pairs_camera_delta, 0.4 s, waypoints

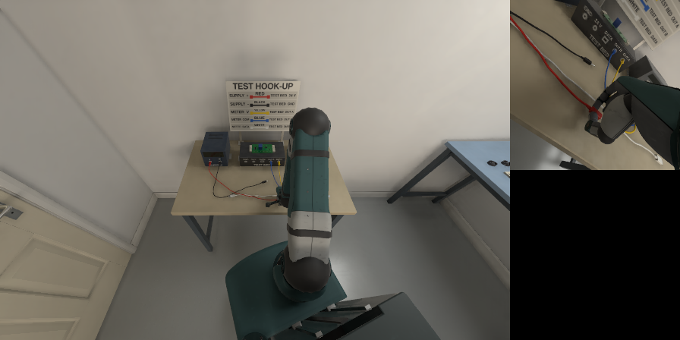R 134 169 942, 3 65 76, 2 -76 65, 0, tips 17 35 106, 18 56 108, 7 43 67. Base. Head -20 50. Camera 840, 0 -65 -76

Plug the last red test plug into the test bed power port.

position x=-21 y=-63 z=-28 rotation rx=-5.9 ry=-3.8 rz=-14.1 thumb thumb_x=+2 thumb_y=+15 thumb_z=-9 index index_x=+3 index_y=-15 index_z=-9 middle middle_x=+0 middle_y=+1 middle_z=-3 | base forward=+0 left=+0 turn_left=+0.0
